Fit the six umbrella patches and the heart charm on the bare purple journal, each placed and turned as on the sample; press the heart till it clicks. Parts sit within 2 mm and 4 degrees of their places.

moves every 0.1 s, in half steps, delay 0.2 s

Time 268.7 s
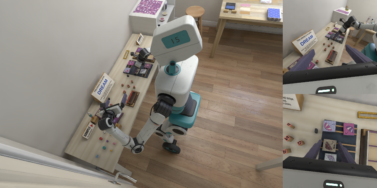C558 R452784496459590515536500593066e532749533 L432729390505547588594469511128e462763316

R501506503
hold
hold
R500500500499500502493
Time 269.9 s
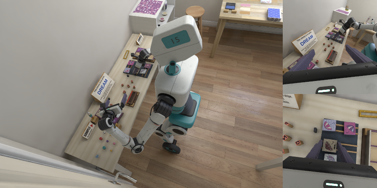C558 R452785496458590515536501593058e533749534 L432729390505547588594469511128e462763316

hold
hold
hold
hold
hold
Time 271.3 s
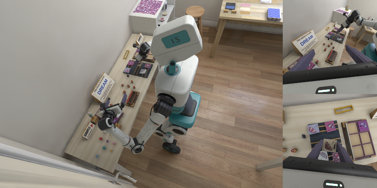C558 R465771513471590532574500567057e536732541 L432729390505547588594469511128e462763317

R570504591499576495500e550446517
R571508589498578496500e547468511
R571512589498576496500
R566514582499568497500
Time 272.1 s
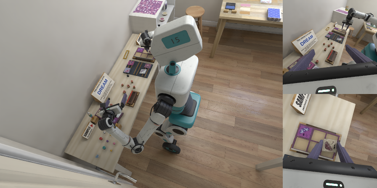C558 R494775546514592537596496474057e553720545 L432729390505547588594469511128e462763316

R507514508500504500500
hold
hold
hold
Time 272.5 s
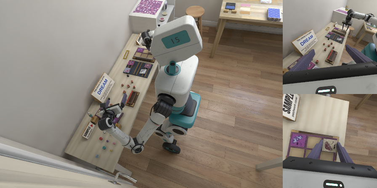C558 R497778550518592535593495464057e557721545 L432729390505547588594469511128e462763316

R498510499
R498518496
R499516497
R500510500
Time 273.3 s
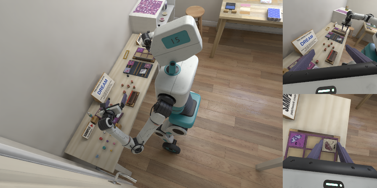C558 R496782550518592535593496464057e556722545 L432729389505547588594469511128e462763316

R499504502510500503500
R500504500510500503514
R500504500505500503508
hold
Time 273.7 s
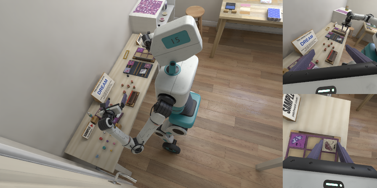C558 R496782550516590541593500464057e557722545 L432729389505547588594469511128e462763316

hold
hold
hold
hold
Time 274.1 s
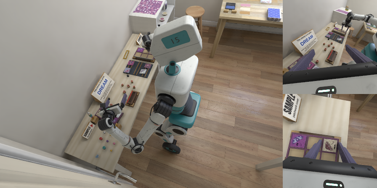C558 R496782550516590541593501464065e557722545 L432729389505547588594469511128e462763316

hold
R499490497
R497474489
R485462457
R476460422499500502500e444484498
R468474399e424470496
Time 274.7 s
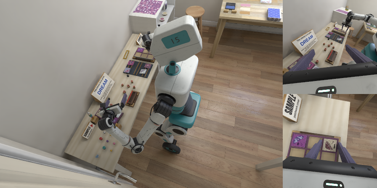C558 R496780550516590541593500464065e556722545 L432729390505547588594469511128e462763316

R465490388497502501500e409460490
R466504386e407460482 Le502500501
R469512393e410462476
R477520415497500501500e429470476
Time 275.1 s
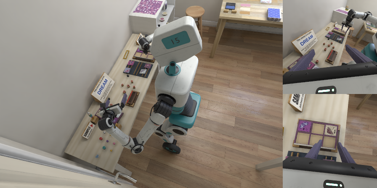C558 R489774529515590541593501464065e541717544 L432729390505547588594468511128e461763316

R483524444e450476478
R493522473e476488489
R497516489e491490495
Re500496500
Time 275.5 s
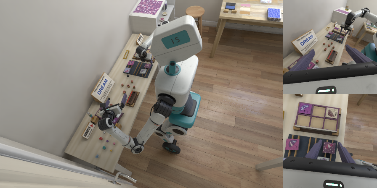C558 R484778510515590540593501463065e524709538 L432729390505547588594469511128e462763317

hold
R500502500498500499500
R500502500
hold
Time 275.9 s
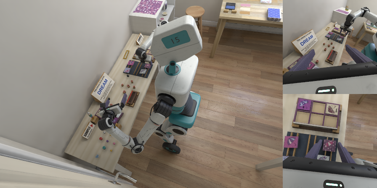C558 R483780509515591540593501463065e523709538 L432729390505547588594469511128e462763317

R500502500
R502512501
R502522501
R502524501
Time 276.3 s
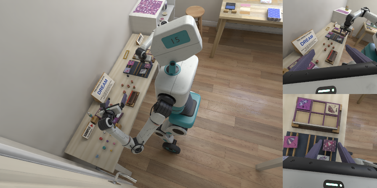C558 R483780509515591539593501463065e523709538 L432729390505547588594469511128e462763317

R500520500
R498512499
R498506499
hold
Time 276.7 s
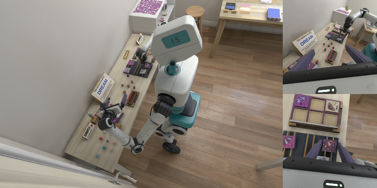C558 R484785510515591539593500463065e523711538 L432729390505547588594469511128e462763317

hold
R500500500500500500493
hold
hold
R500500500500500500504
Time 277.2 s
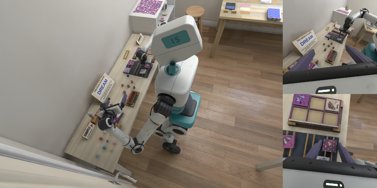C558 R484786509515591539593500463065e523712538 L432729390505547588594469511128e462763317

R500500500500500500493
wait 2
R500500500500500500504
hold
R500500500500500500504
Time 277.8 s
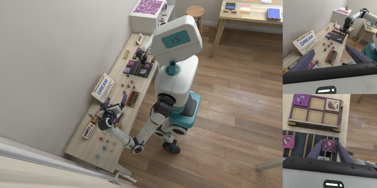C558 R484786509515591539593500463057e523712538 L432729390505547588594469511128e462763317

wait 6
R501486503500494500500
R501472505499486502500
R501466510499468502500
R500468516500448500500
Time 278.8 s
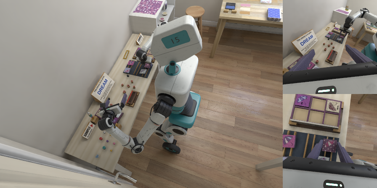C558 R484783510512591540595501468057e525710539 L432729390505547588594469511128e462763317

R500474521500434500500
R503480523499426502500
R503484523499422502500e602496523
R503486523497422501500
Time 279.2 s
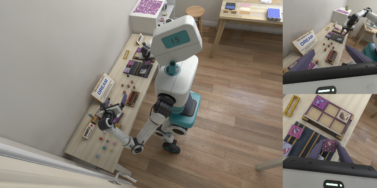C558 R484777514496591541600501507057e533708542 L432729389505547588594468511128e462763317

R502490522498422499500
R503494523498420499500
R503494523499420502500
R504496521499422502500
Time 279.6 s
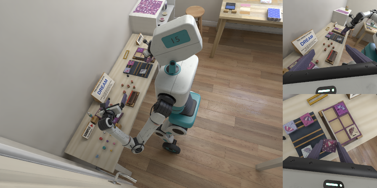C558 R484775520472592528574502567057e563711545 L432729390505547588594469511128e462763317

R505496519498422499500
R505496519498420499500
R506498517498420499500
R508500518500420500500
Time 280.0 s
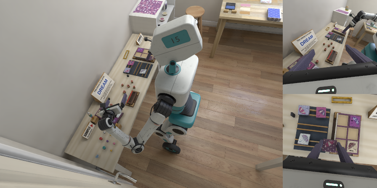C558 R484774524461592506524504597057e582715540 L432729390505547588594469511128e462763317

R508502518501420498500
R510502519501420498500
R508502518499420497500
R508506518499420497500
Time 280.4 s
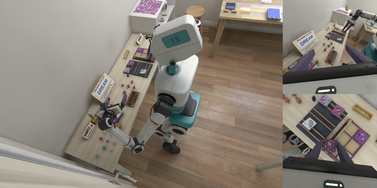C558 R486774528466592483465505593057e584715540 L432729390505547588594469511128e462763317

R508510518501420498500
R512512516503424499500
R511514513503436499500
R507516511501452498500e461490508 Le498500499
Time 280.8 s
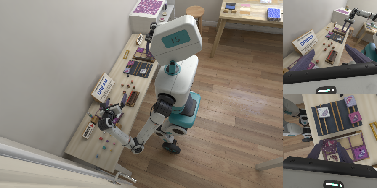C558 R487775531482592466419506558057e574714543 L432729390505547588594469511128e462763317

R503516506501472498500
R502512504503488499500
hold
hold
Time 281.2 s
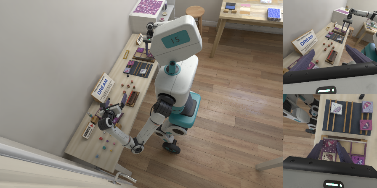C558 R489779532492593464407506537057e569713544 L432729390505547588594469511128e462763317

hold
R496508502499500502500
R496514502496498502500
R499514502
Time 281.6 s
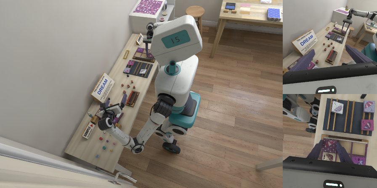C558 R489779532492593464407506537057e569713544 L432729390505547588594469511128e462763317

R498510499
R495506497
R491502495
R493504496498500503500
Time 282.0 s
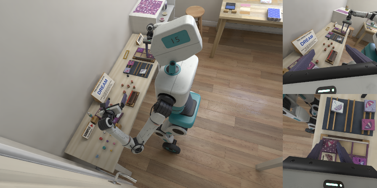C558 R488782533491592463407506536057e568713544 L432729390505547588594469511128e462763317

R497502498496500507500
R498504499494500510500
R498504499495500509514
R498504499497500505508
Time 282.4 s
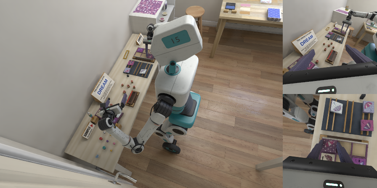C558 R487782532487591461407503536057e570714544 L432729390505547588594469511128e462763317

hold
hold
hold
hold
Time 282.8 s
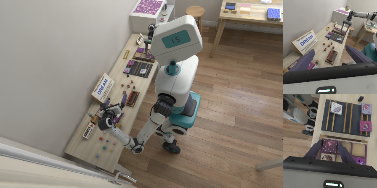C558 R487782532485590460407501536066e571714544 L432729389505547588594469511128e462763317

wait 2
R498490499500500500500
R492476498500506500496
R472466493500524500500
R450468487498542499500
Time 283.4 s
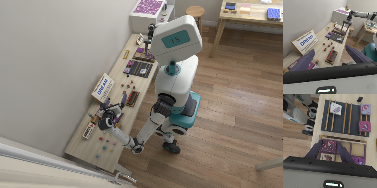C558 R486780532484590460408500538065e571714544 L432729390505547588594469511128e462763317

R428476484497558501506
R416486482498570503500
R412492480498576503500
R412496480498578503500
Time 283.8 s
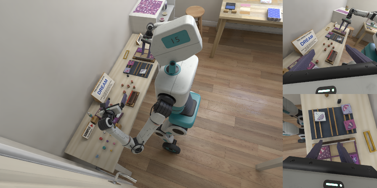C558 R474775530472590467426501567060e569713544 L432729390505547588594469511128e462763317

R411502479500578504500e445482503
R411506479501576503500
R413508483500572504500
R421514485500568504500
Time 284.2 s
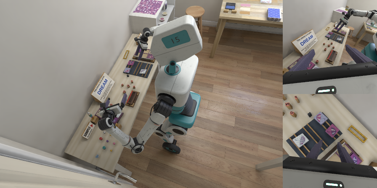C558 R455775526457589488475501597061e561711545 L432729390505547588594469511128e462763316

R440518489501554503500
R457520491501538503500
R476518498501522503500
R491516500500510500500
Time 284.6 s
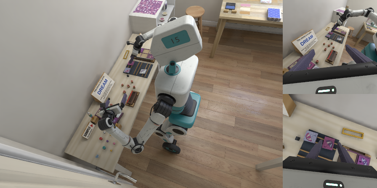C558 R440778523454588508519501598061e542708544 L432729390505547588594469511128e462763316

hold
hold
R500500500
hold
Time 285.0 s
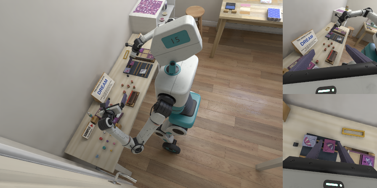C558 R438780522455588511526501597061e537708543 L432729390505547588594469511128e462763316

R500502500
R500510500500502500500
R500520500
R501522498
R501518498
R500510500
